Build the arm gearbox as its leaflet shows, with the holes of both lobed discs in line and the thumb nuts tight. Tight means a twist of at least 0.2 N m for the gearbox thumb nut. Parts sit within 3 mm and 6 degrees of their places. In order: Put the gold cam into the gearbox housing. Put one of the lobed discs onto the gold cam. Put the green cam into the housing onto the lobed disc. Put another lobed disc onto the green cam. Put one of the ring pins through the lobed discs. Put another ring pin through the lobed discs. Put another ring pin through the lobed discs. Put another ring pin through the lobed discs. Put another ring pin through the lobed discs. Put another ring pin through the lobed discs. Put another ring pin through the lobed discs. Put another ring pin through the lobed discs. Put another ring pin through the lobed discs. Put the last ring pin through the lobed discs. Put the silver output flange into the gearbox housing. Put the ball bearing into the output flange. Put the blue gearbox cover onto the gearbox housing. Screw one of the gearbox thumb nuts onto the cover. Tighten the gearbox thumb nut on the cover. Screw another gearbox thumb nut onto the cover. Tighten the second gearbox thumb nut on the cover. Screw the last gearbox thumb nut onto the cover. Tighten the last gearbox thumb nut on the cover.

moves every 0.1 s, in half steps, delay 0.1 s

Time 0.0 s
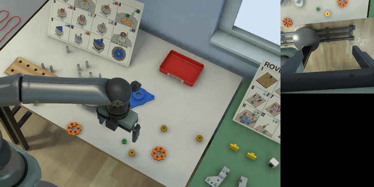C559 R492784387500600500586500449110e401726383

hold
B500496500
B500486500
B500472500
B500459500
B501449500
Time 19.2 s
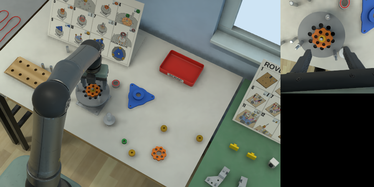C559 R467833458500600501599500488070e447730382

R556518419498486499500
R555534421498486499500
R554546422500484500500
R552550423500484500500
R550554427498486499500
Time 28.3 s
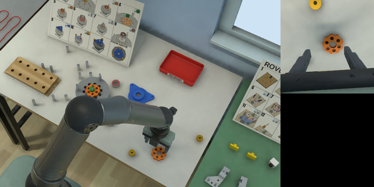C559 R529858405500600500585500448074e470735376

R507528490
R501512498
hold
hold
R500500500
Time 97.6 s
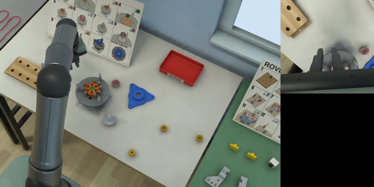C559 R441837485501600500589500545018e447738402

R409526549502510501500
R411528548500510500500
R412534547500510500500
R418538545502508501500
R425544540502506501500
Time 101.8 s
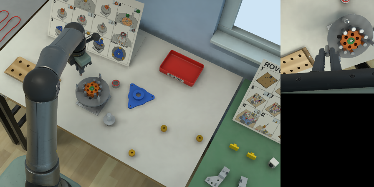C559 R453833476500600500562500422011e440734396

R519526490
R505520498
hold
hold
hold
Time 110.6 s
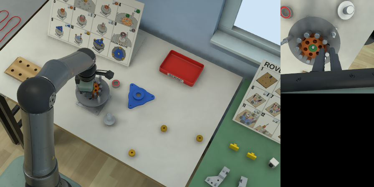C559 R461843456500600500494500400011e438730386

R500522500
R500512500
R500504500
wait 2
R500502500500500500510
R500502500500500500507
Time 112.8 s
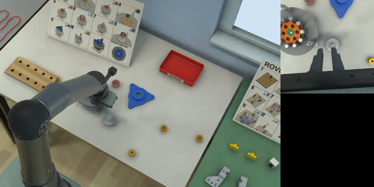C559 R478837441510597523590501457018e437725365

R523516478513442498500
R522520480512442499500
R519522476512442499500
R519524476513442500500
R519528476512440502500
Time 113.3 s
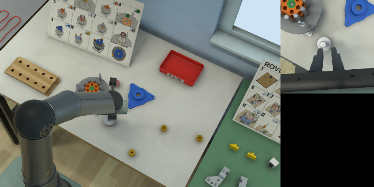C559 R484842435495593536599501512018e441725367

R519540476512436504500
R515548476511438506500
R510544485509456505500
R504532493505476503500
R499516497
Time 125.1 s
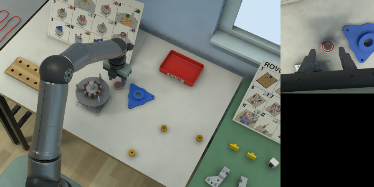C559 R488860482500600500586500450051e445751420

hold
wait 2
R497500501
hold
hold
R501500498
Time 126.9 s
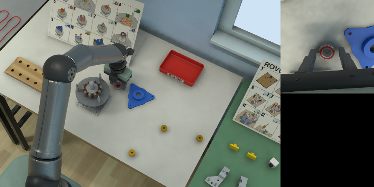C559 R488868482500600500586500449051e446754423

R500500500501500498460
R500500500501500498460
R500500500500500500464
R500500500
R500490500
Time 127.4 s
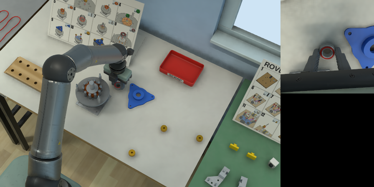C559 R488868482500600500586500449034e446754423

R500476500
R498454499
R493434496
R486418493
R481410488e475460457
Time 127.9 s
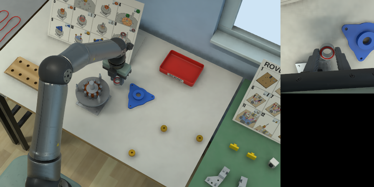C559 R487856481500600500586500449034e444750419

R474410482e470460453
R463414476
R457420471
R452424466
R445432462499498502500
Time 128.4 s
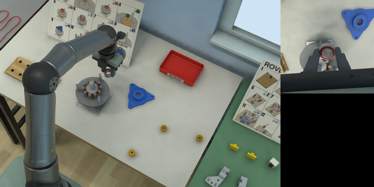C559 R478832475501600501586500449034e437738404

R436442458
R439474461
R451518468
R470542480
R487540491
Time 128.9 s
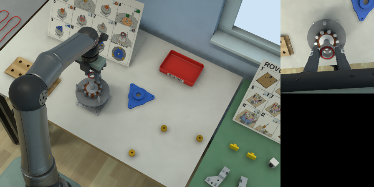C559 R463826465500600500586500450034e432730388

R496526498
R500512500
R500502500
hold
hold
R500504500
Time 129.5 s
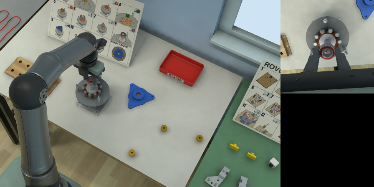C559 R462831464500600500586500450034e432731389

R502510501
R501514503
R500512500
R498514499
R500518500
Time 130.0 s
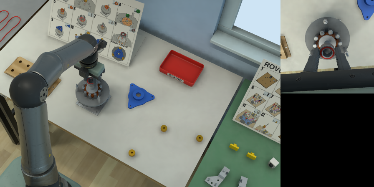C559 R462834464500600500586500450034e432731391

R500522500
R500522500
R500522500
R500522500
R500520500
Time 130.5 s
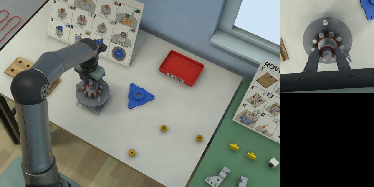C559 R462840464500600500586500450034e432732394

R500518500
R500510500
hold
R500500500
hold
R500500500500500500528
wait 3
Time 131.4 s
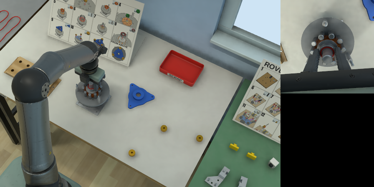C559 R462843464500600500586500450034e432733395

hold
hold
R500498500
R500486500
R504468500
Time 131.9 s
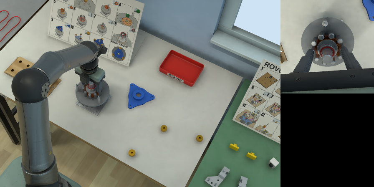C559 R462842464500600500586500450062e432733395

R515446501501504498500
R530436502500510500500
R558454506500512500500
R584488508500514500500
R594518511500518500500
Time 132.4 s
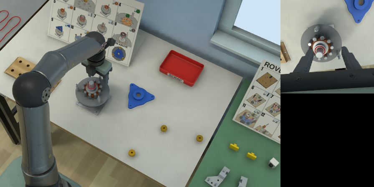C559 R472830465500600501583500444062e434732391

R592536510500518500500e526530559
R587548510500518500500
R586554509500518500500
R582560507501518498500
R575566508501516498500
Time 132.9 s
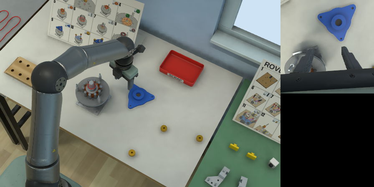C559 R497842468500600500572500430062e442740406

R562568507500514500500
R547568504500512500500
R528556503
R511538501501502498500
R503518499501502498500
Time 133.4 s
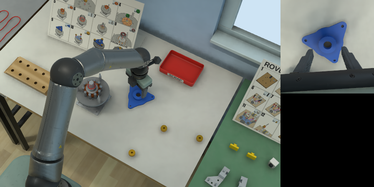C559 R510859469500600500564500423062e453751418

hold
R500500500
hold
R500502500500502500500
R502510501500514500500
R502518501500524500500
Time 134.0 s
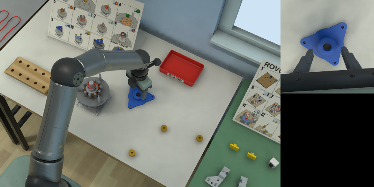C559 R510861469500600500562500421062e453752419

R502522501500522500500
R500524500500516500500
R499526502
R500524500500502500500
R500514500
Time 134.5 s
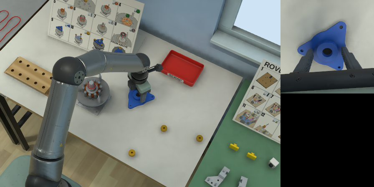C559 R510867470500600500549500413062e453755422

hold
hold
hold
R500500500500500500460
R500500500500500500460
R500500500500500500460
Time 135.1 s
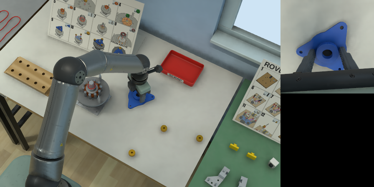C559 R510868469500600500549500413048e454756423

R500500500502500501490
R500496500502500501490
R500482500500500500490
R500464500500498500500
R494442499500488500500
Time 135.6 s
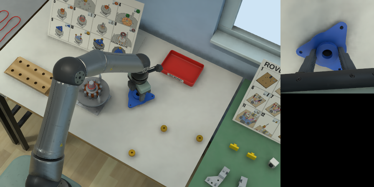C559 R510865470500600500550500413047e453755422

R485426499500476500500
R470416498500466500500
R457414496498458499500
R445416494498454499500
R436424493499452502500
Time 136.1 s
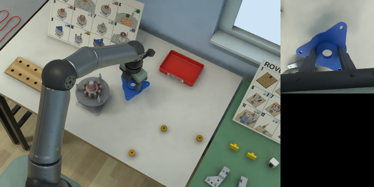C559 R502844469501600501573500432047e448744411

R428432491499452502500e463462449
R421440490500450500500
R416446492500450500500
R414452491497452501500
R410466491497454501500
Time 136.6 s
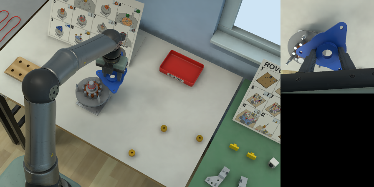C559 R481827466500600501596500473047e439734396

R410486491500458500500
R431520493500466500500
R454548496500474500500
R478550500499486502500
R493536501
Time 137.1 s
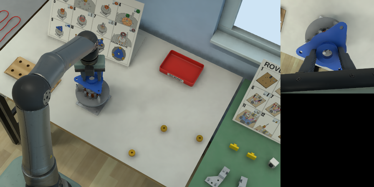C559 R463830464500600500600500505047e434730388

R502520501
hold
hold
hold
R500506500
R500512500
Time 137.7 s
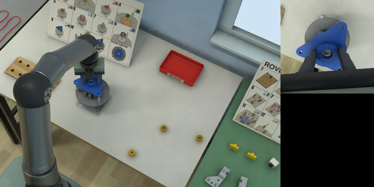C559 R462834464500600500600500506047e434731391

R500514500
R501514498
R500514500
R500516500
R500518500501500498500
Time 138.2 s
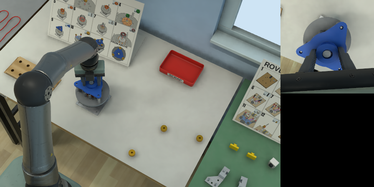C559 R462838464500600500600500506047e435732392

R500518500
R500514500
hold
hold
R500504500
R500494500
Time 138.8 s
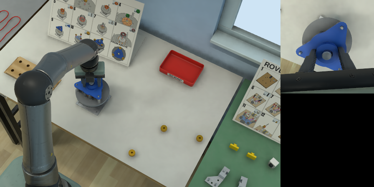C559 R462840464500600500600500506047e435732393

R500484500
R500474500
R500474500
R500480500
R500490500
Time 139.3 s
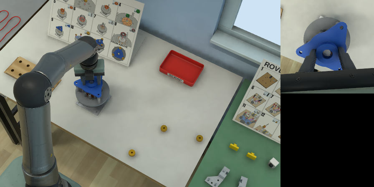C559 R462835464501600500600499506047e434731391

hold
hold
R498506499
R498512499
R500514500
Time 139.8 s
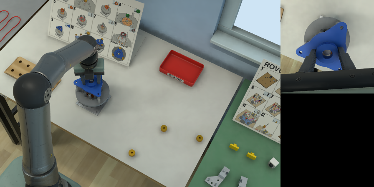C559 R462835464501600500600499505047e434731390

R500514500
R500514500
R500516500
R500518500
R500518500
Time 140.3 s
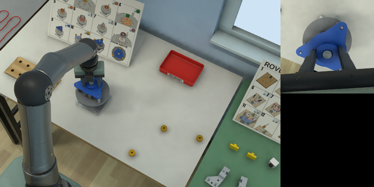C559 R462839464501600500600499505047e435732392

R500512500
hold
R500502500
hold
R500502500499500502511
hold
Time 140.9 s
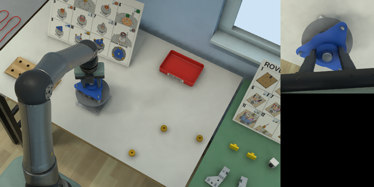C559 R462841464501600500600499505050e435732394

hold
hold
R500498500
R500486500
R501472498
R508458489
